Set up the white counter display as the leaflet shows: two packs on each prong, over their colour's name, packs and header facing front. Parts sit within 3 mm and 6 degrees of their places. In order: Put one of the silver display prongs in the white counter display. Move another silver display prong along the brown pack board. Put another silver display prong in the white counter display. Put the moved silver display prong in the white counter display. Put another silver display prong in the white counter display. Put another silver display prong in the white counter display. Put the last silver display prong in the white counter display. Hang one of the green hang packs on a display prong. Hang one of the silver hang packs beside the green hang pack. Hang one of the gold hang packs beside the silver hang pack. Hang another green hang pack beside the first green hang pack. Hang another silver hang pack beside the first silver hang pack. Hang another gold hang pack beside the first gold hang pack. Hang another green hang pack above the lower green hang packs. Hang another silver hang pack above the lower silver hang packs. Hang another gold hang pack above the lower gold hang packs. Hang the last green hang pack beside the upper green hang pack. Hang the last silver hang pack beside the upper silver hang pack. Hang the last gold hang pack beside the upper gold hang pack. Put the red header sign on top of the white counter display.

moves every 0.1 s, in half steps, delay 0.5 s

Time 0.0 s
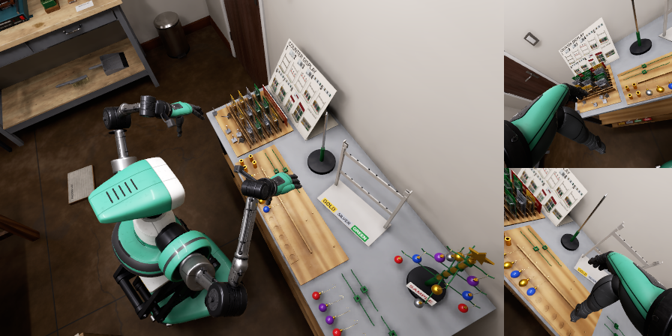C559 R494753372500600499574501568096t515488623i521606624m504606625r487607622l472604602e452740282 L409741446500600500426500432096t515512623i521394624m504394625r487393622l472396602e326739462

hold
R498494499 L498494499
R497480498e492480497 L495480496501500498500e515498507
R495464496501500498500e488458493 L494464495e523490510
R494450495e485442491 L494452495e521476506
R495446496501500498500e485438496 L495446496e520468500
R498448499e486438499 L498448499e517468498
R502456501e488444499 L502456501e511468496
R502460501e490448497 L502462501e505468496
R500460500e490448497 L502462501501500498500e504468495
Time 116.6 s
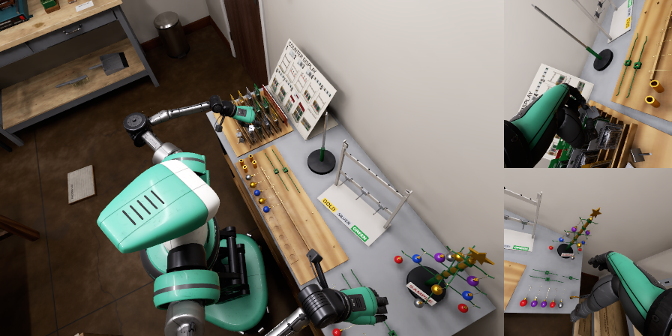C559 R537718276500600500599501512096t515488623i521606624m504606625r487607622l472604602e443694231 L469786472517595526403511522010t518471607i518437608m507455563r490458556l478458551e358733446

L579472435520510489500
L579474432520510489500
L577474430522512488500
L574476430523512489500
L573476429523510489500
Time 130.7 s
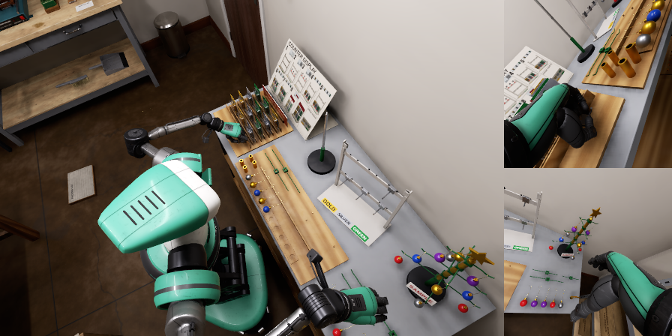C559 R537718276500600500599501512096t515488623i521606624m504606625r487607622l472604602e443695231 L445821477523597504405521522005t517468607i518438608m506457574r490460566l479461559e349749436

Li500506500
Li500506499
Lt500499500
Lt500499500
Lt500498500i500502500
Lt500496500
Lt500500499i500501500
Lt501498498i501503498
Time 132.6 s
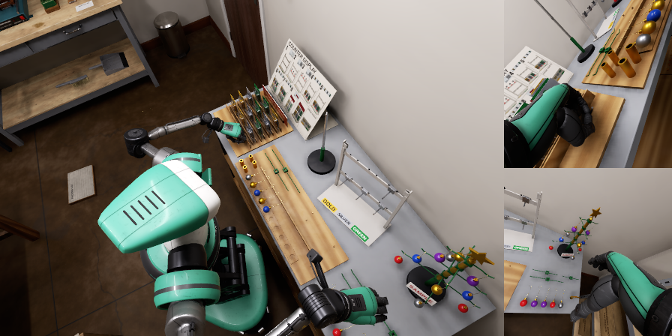C559 R537718276500600500599501512096t515488623i521606624m504606625r487607622l472604602e443695231 L445821477523597504405521522000t518462606i519448608m507456567r490460559l479460554e349749436

L496486498m500499498r499499499
L487476495
L479470489497504500500m500499499l500499499
L475464488499510499500r500499499
L478464488500518500500
L483470488500526500500t501492496r500499499
L488480490499528501500r500499499
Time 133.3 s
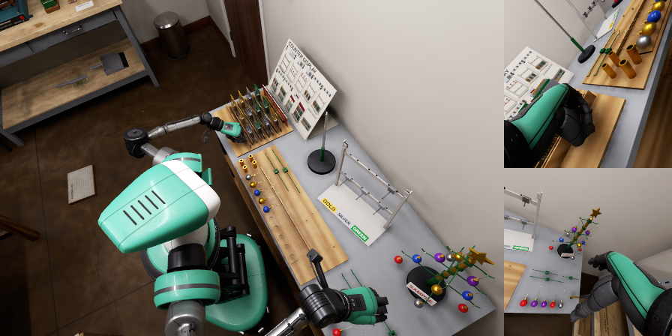C559 R537718276499600500599501512096t515488623i521606624m504606625r487607622l472604602e443695231 L444818477523597504405521522000t518462606i519448608m507456563r490459557l479460552e348748435

L496490493499526501500
L500496494500526500500
L503500494500530500500
L503502494499532501500
L504506493499534501500
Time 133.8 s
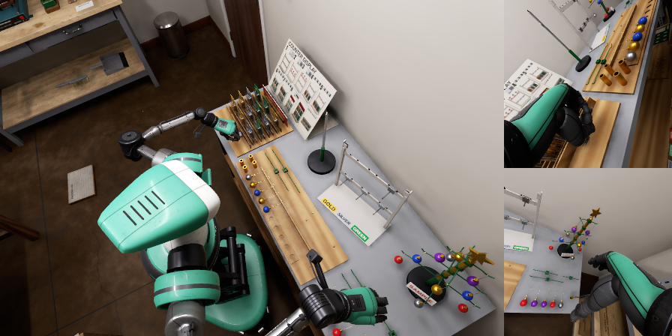C559 R537718276500600500599501512096t515488623i521606624m504606625r487607622l472604602e443695231 L439810473523597500409522536000t518462606i519448608m507455563r490458556l478459551e346747432

L506508495500534500500
L506512495500532500500
L504516496499528501500
L503520497499522501500
L503518500500516500500
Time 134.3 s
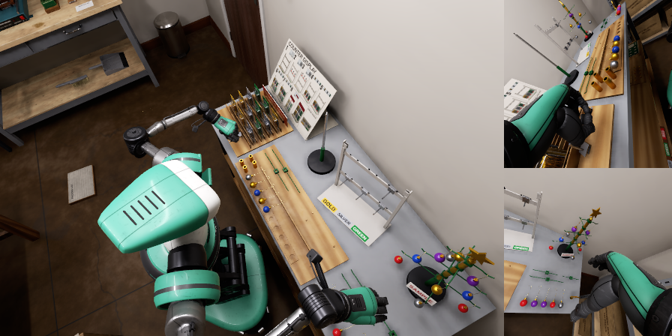C559 R537718276500600500599501512096t515488623i521606624m504606625r487607622l472604602e443695231 L439809471522597493423522560000t518462607i519448608m507455563r490457556l478459551e352748440

L503516500500510500500
L501510499
L499504499
hold
hold
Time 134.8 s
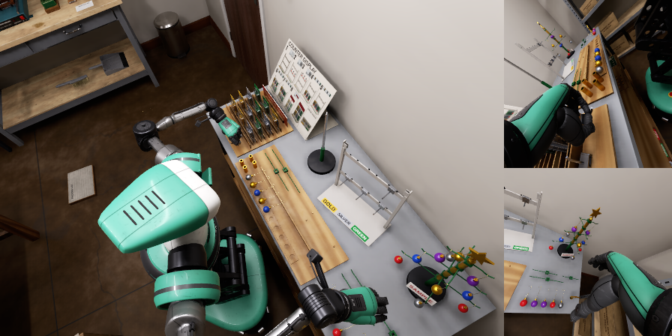C559 R537718276500600500599501512096t515488623i521606624m504606625r487607622l472604602e443695231 L440814470519597487441522577000t518462607i519448608m507455563r490457556l478459551e359750447

hold
hold
L499504501501502499500
L499508501503502497500
L500512500
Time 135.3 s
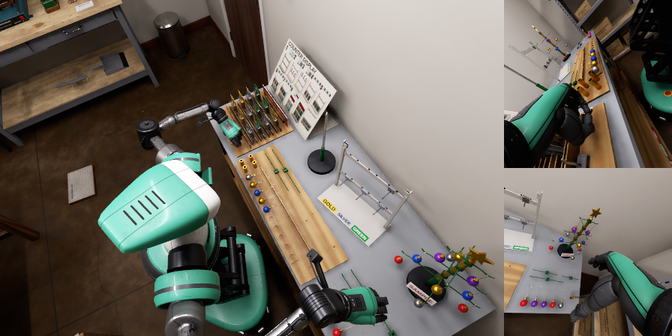C559 R537718276500600500599501512096t515488623i521606624m504606625r487607622l472604602e443695231 L440816470518597486443522579000t518462607i519448608m507455563r490457556l478459551e359750447

L500514500
L500512500
L500508500
L500504500
L500502500
L500502500
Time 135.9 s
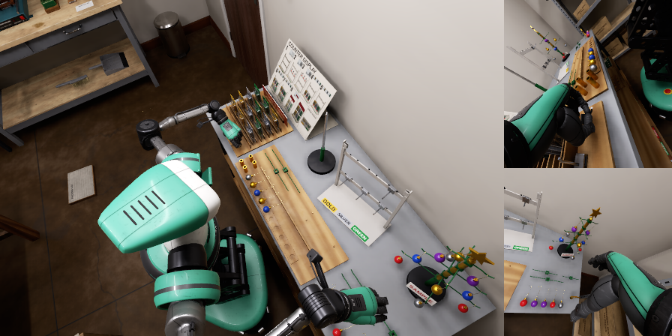C559 R537718276500600500599501512096t515488623i521606624m504606625r487607622l472604602e443695231 L440818470519597487444522580000t518462607i519448608m507455563r490457556l478459551e360751448

hold
hold
hold
Lt500496498i501504497
Lt501500500i500501500
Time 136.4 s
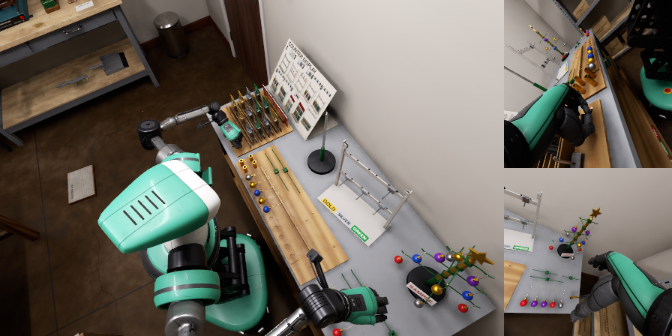C559 R537718276500600500599501512096t515488623i521606624m504606625r487607622l472604602e443695231 L440820470519597487444522580000t518462607i519448608m507455563r490457556l478459551e360751448

Lt500501500i500499500
Lt500502500i500498500
Lt500503500i500495500m500500501r500500501l500500501
Lt500508501i499490500m500501505r500501504l500500503
Lt499512501i498487500m500502507l500501503
Lt499508501m500501507r500502506l501502505
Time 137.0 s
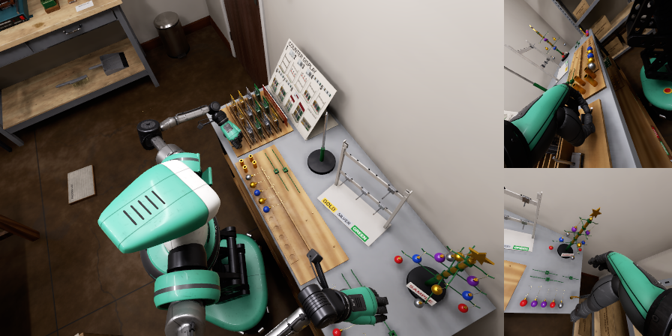C559 R537718276500600500599501512096t515488623i521606624m504606625r487607622l472604602e443695231 L440820470519597487444522580000t518462607i519448608m507455563r490457556l478459551e360751448

Lt499503499m500500506r500500504l500501503
Lt500500499r500500504l500500503
L500496500r500500502l500500502
L497490500m500500501r500500502
L494480503r500500502
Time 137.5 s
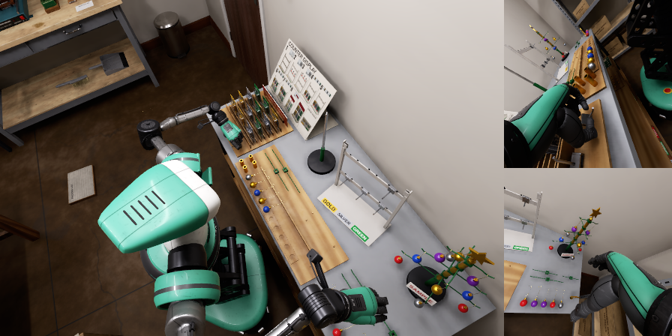C559 R537718276500600500599501512096t515488623i521606624m504606625r487607622l472604602e443695231 L440820470519597487444522580012t517473608i517435608m507457570r490459560l478460555e360751448

L493472504500502500500r500501501l501500501
L494470503r500501501
L497474503
L497482503l500501501
hold
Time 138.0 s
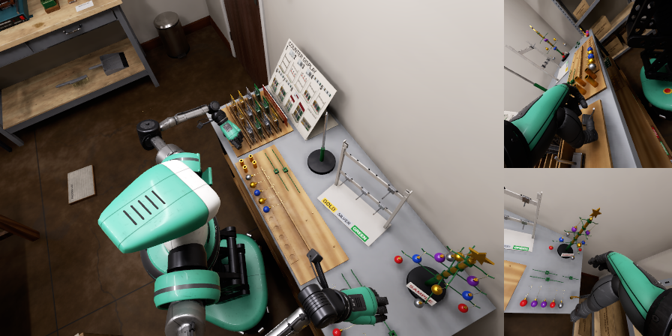C559 R537718276499600500599501512096t515488623i521606624m504606625r487607622l472604602e443695231 L439818470519597487444522580013t517473607i517433608m507457574r490459565l478460558e359750447

hold
hold
L500492500504500499500t500502500i500497500
L500484500506502497500
L499480499511504495500
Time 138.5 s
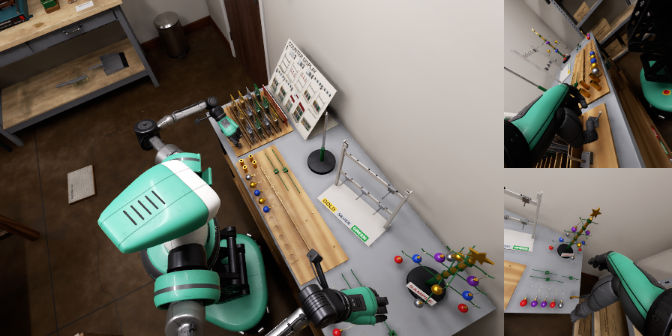C559 R537718276499600500599501512096t515488623i521606624m504606625r487607622l472604602e443695231 L438812471519597487445522580013t517473607i517433608m507457574r490460566l479461560e358749446

L499480496517506492500
L499486496519506491500
L499492496519506491500
L500498497516504491500
L500500497514504492500
L503504497516506491500
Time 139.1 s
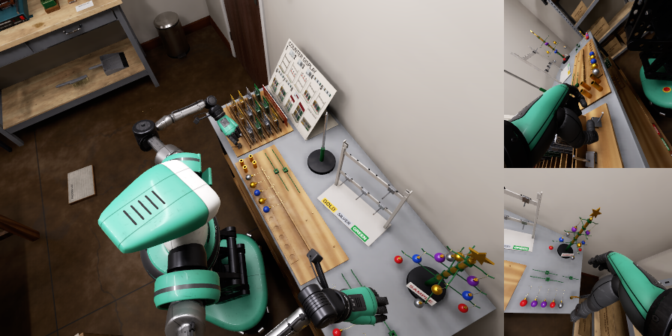C559 R537718276499600500599501512096t515488623i521606624m504606625r487607622l472604602e443695231 L438809471522597493447518583016t517475607i517430608m507457574r490460566l479461560e355748444

L506510497519506491500
L510522502517504492500
L513532505513504493500
L510528505509504495500
L506520503
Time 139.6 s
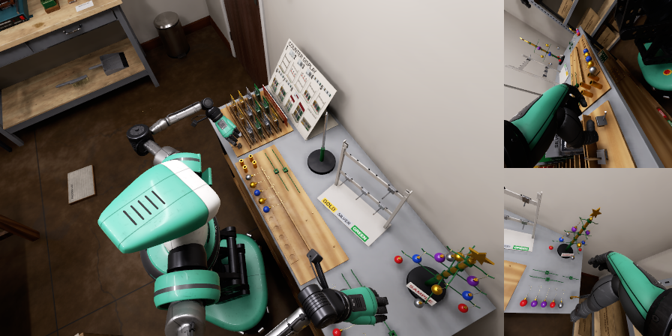C559 R537718276499600500599501512096t515488623i521606624m504606625r487607622l472604602e443695231 L438808471530595507452508587017t517475607i517430608m507457574r490460566l479461560e351749439

L504508502501500499500
hold
hold
hold
hold
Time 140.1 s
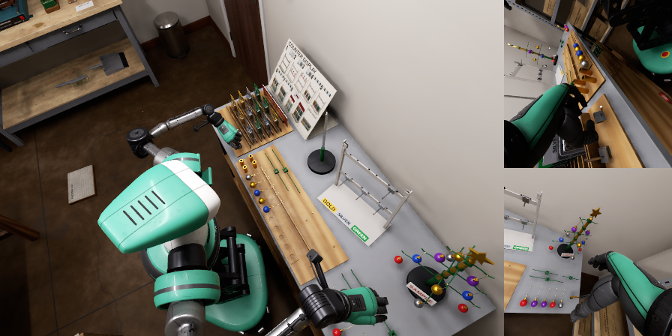C559 R537718276499600500599501512096t515488623i521606624m504606625r487607622l472604602e443695231 L441814472537591517456500590017t517475607i517430608m507457574r490460566l479461560e351752438

L503508500
L506518500
L507520502
L507520502
L507518502
L507518502
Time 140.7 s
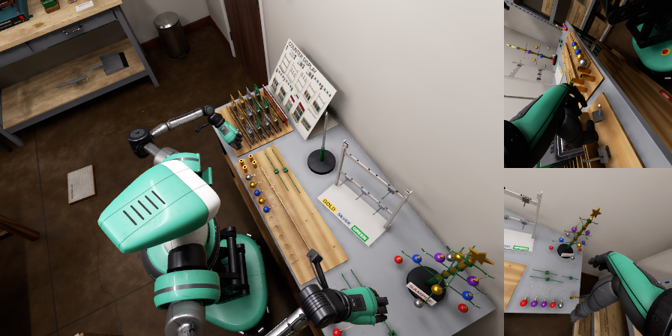C559 R537718276500600500599501512096t515488623i521606624m504606625r487607622l472604602e443695231 L442815472537591518456500590017t517475607i517430608m507457574r490460566l479461560e352752439

L506512503
L504508502
hold
L500502500
hold
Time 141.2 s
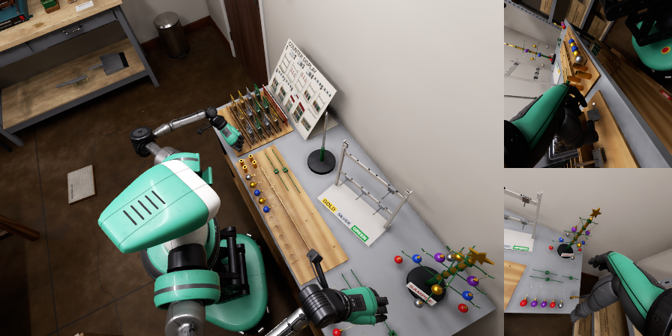C559 R537718276500600500599501512096t515488623i521606624m504606625r487607622l472604602e443695231 L444820472537591518456500590017t517475607i517430608m507457574r490460566l479461560e354753441

hold
hold
Lt500495500i500505500
hold
Li500506500
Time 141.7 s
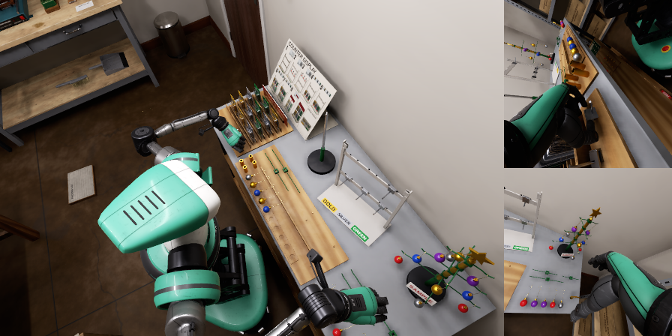C559 R537718276500600500599501512096t515488623i521606624m504606625r487607622l472604602e443695231 L444822473537591518456500590017t517475607i517430608m507457574r490460566l479461560e354754441

Li501506500
Lt500502499i501502499
Lt500498498i501504497m500500498r500500498l500499498
Lt501494497i501506496m500500497r500500497l501500497
Lt501493497m500500497r500500497l501499497
Lt501493497i501506498m500500497r500500497l501499497
Lt500496498i500504499m500500497r500500497
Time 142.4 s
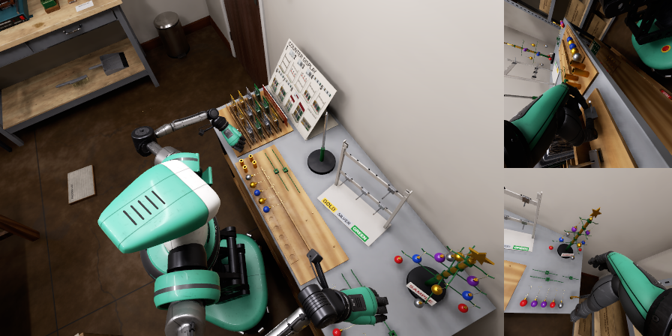C559 R537718276500600500599501512096t515488623i521606624m504606625r487607622l472604602e443695231 L444822473537591518456500590010t517471607i518436609m507457574r490460566l479461560e354754441

Lm500500497r500500497l500500498
Lm500500497r500500497l500500498
Lm500500497l500500498
hold
Lm500499498r500499498l500499498
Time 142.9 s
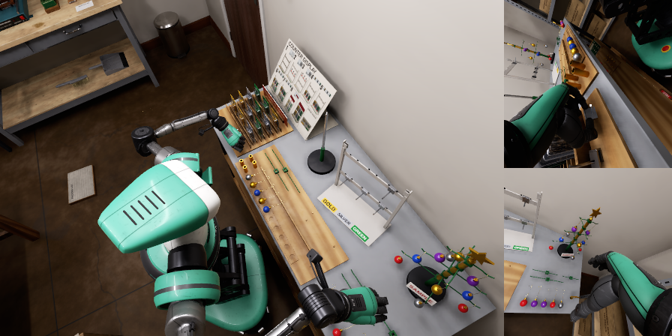C559 R537718276500600500599501512096t515488623i521606624m504606625r487607622l472604602e443695231 L444822473537591518456500590009t517471606i518437607m507457570r490460562l479460556e354754441

L500498500
L500494500
L499486499r499498499
L497478497
L497468494
L499458490501500499500
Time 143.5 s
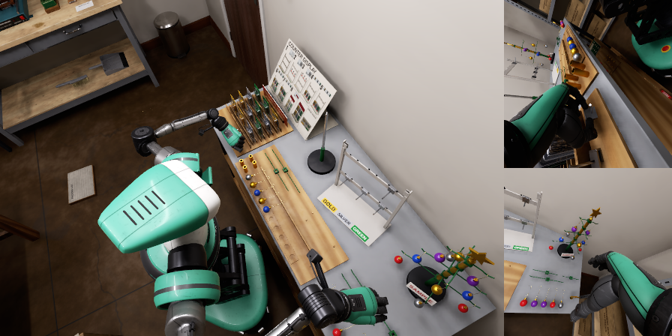C559 R537718276500600500599501512096t515488623i521606624m504606625r487607622l472604602e443695231 L444822473537591518456500590009t517471607i518437608m507456565r491459557l478459552e354754441

L513450479503498497500
L535444464
L557444452502498496500
L571448444503496494500
L576450440503496494500t501496498m500500499
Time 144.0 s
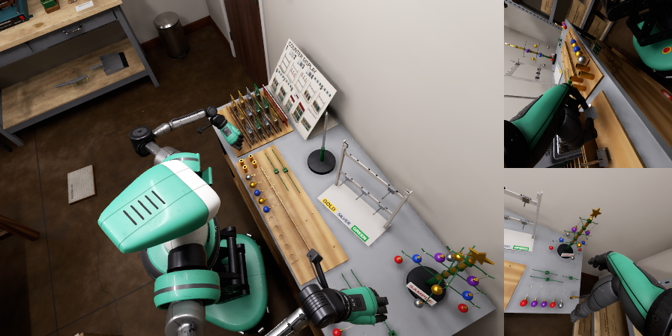C559 R537718276500600500599501512096t515488623i521606624m504606625r487607622l472604602e443695231 L444815471537591518456500590009t517470607i518437608m507456564r490458557l478459552e352752440

L577454439504496493500e527494529
L580456439504496493500t501495497i501506498e534492536
L580458439503496492500t500494497e541490541
L580460439503496492500t500493496i501507497r500499499l500499499e547486544
L580460439506496492500t500492496i501508497m500499499e561484547
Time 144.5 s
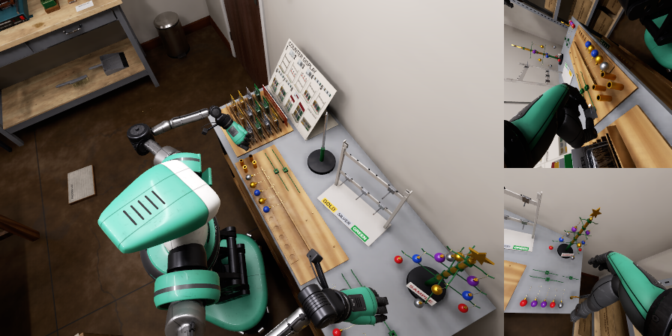C559 R537718276500600500599501512096t515488623i521606624m504606625r487607622l472604602e443695231 L462799457540589522453499588009t518471607i518437608m507456564r490458557l478459552e354748442

L580460439506496492500t500491496i501509497e569486548
L580460439505496490500t500491495e581488545
L581460438505496490500i501508497
L581458438506494492500
L580460439506494492500
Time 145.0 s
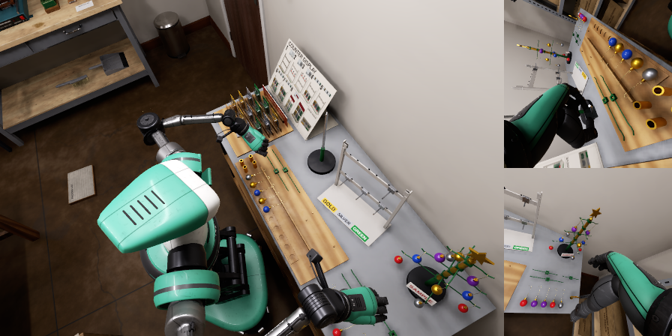C559 R537718276500600500599501512096t515488623i521606624m504606625r487607622l472604602e443694231 L482789442544585527450498587009t518470607i518437607m507455563r490457556l478458551e367744454

L581462440506494489500
L581460440506494489500
L581460440506496492500
L583460439506496492500e622482493
L581462438506494492500
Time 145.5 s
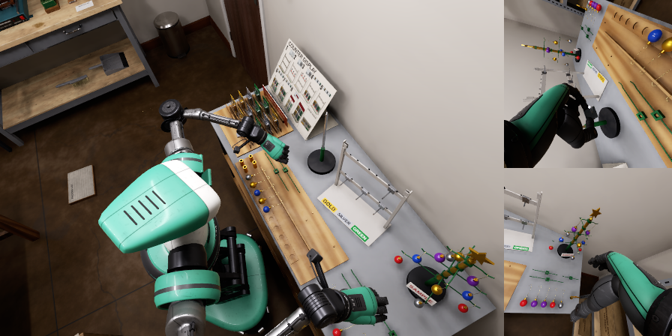C559 R537718276500600500599500512096t515488623i521606624m504606625r487607622l472604602e443695231 L504778424549581533446498584009t518470607i518438607m507455563r490457556l478458551e393741465

L581460440507494490500
L581460440506494492500
L584460440506496492500
L584462440506496492500
L585462442506496492500
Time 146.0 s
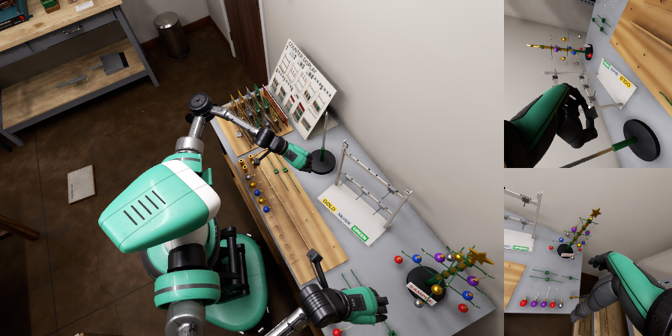C559 R537718276500600500599500512096t515488623i521606624m504606625r487607622l472604602e443695231 L526767407553575539442499582009t518470607i518438607m507455563r490457556l478458551e425737465

L585460445506496492500e578478437
L585462450504496493500e569476436
L583464460504496493500e562478431
L577474477503496494500
L564478495503498494500
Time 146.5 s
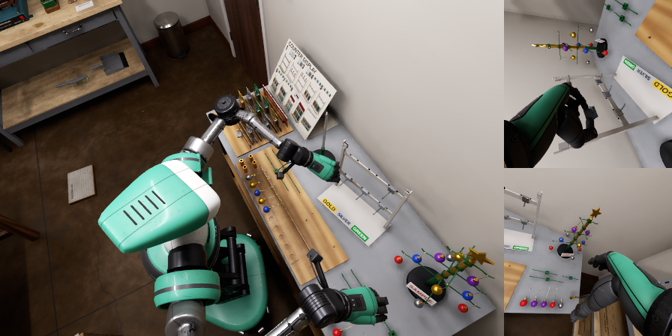C559 R537718276500600500599501512096t515488623i521606624m504606625r487607622l472604602e443695231 L549757390557569544439499579009t518470607i518438607m507455563r490457556l478458551e452733452

L546494509
L531494515
L518498513500500497500
Lt501492495i501506499
Lt500495496i500503500
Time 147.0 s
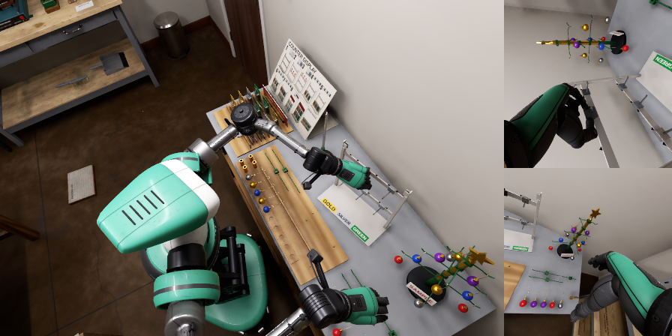C559 R537718276499600500599501512096t515488623i521606624m504606625r487607622l472604602e443694231 L570749380558565548436500577009t518470607i518438607m507455563r490457556l478458551e467728435

L499498501501500499500t500496496i500502500
hold
Li501504498m500501501l500501501
Lt500498498i501505498r500500501
hold
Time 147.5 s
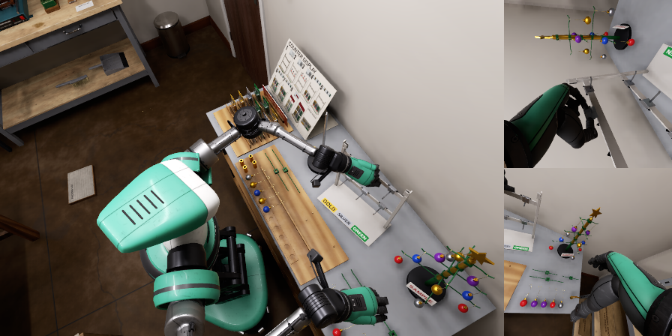C559 R537718276499600500599501512096t515488623i521606624m504606625r487607622l472604602e443694231 L574748382559565548436500577009t518470607i518437608m507455563r490457556l478458551e468729434

hold
hold
L500498503
L503500506503504494500
L503500509505508487500
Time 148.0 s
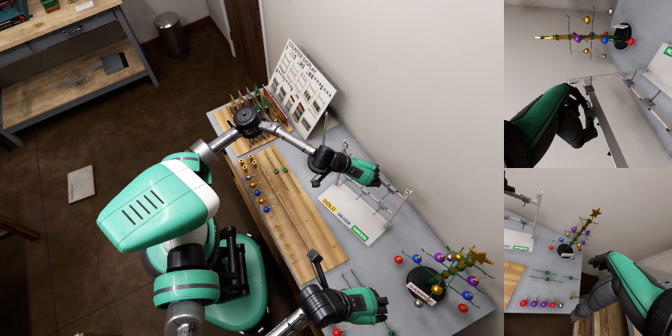C559 R537718276499600500599501512096t515488623i521606624m504606625r487607622l472604602e443694231 L574748382559564549436500577009t518470606i518435609m507456563r490457557l478459552e468729434

L501502510505508485500
L501504507505504490500
L503508503503502494500
L506506503
L507504507
L507500507
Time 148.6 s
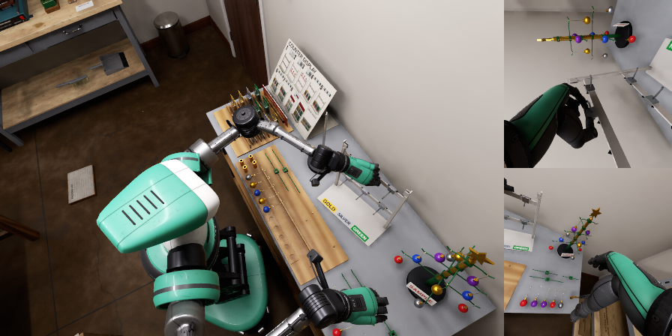C559 R537718276499600500599501512096t515488623i521606624m504606625r487607622l472604602e443694231 L575748384566557548440503580009t518470606i518436609m507456563r490457557l478459552e467730437

L507500507t499498499i501506497l501500500
L506502503
L501506501
L499508499503500497500
L496508498504500496500
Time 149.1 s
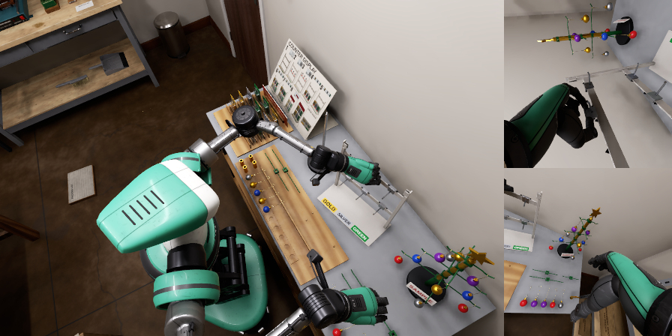C559 R537718276499600500599501512096t515488623i521606624m504606625r487607622l472604602e443694231 L576749385568556548440503580009t518470606i518436609m507456563r490457557l478459552e466731437

L494508497506500495500
L497512497506500492500t500497498
L499512499504500493500t500496498i501507497r500500499
L500512500503500497500t500495497i501508496e500500503
L500508500t500497498i501506497m500499499e500494500
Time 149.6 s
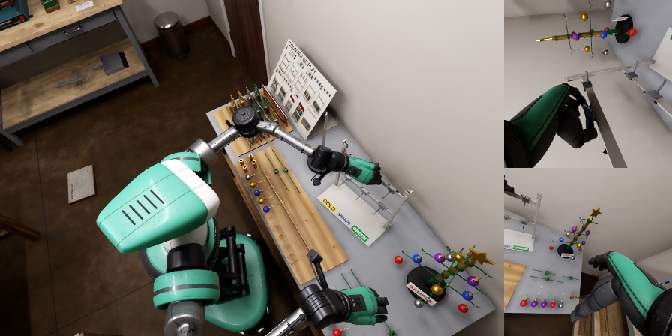C559 R537718276500600500599501512096t515488623i521606624m504606625r487607622l472604602e443694231 L576751385569553549441503580009t517470606i518436608m507456563r490457557l478459552e466732437

L500508500501500499500
hold
Lt500498499m500500501
hold
Lt500497499
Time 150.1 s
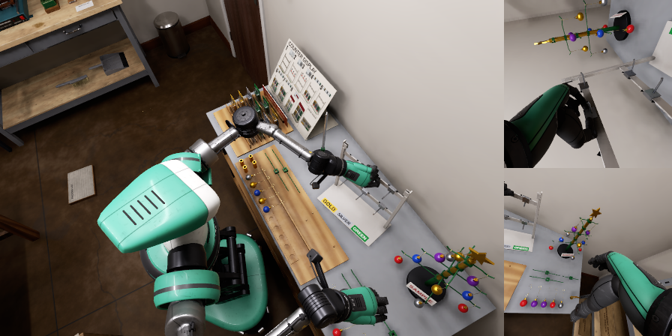C559 R537718276499600500599501512096t515488623i521606624m504606625r487607622l472604602e443695231 L576754385571549551441502580009t517470606i517436609m507455563r490457556l478459551e466733438

Li501507497
Lt500498499i500504498
Lt501500500i500501500
Lt500501500i500499500
Lt500502500i500498500
Lt500503501i500497500
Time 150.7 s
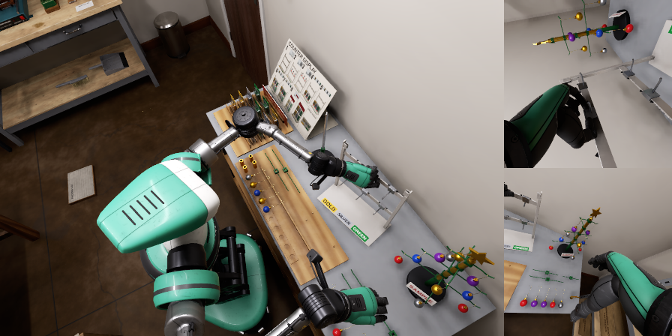C559 R537718276499600500599501512096t515488623i521606624m504606625r487607622l472604602e443694231 L576754385571548551441503580010t517470606i517436609m507455564r490457556l478459551e466733438

Lt500504501i500497500
Lt500506502i500496500m500501504r500502503l500501502
Lt500506501i500497499m500502507r500503504l500502505
Lt500506500m500501507r500502507
Lm500500506
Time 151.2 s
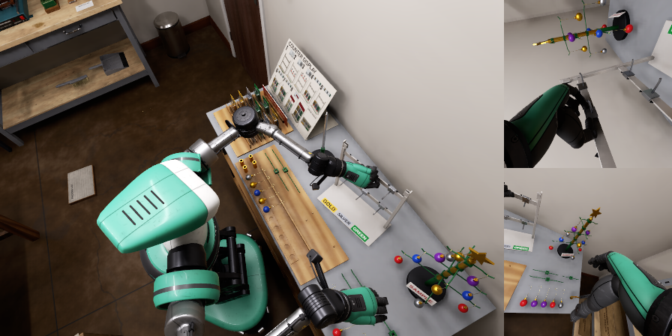C559 R537718276500600500599501512096t515488623i521606624m504606625r487607622l472604602e443694231 L576754385571549551441502580011t517471606i517434609m507455564r490457556l478459551e466733438

L499500501r500500504l501500502
L494496497i500501500
L488492493t500500501r500500502l501500502
L481486485t500498501m500500501l500500502
L482486487t500497500
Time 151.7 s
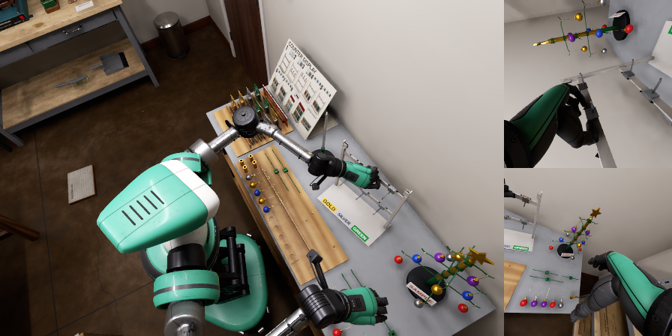C559 R537718276500600500599500512096t515488623i521606624m504606625r487607622l472604602e443694231 L576754385571548551441502580019t517478606i517430608m507456571r490460562l478461556e466733438

hold
hold
Lt500499500
hold
hold
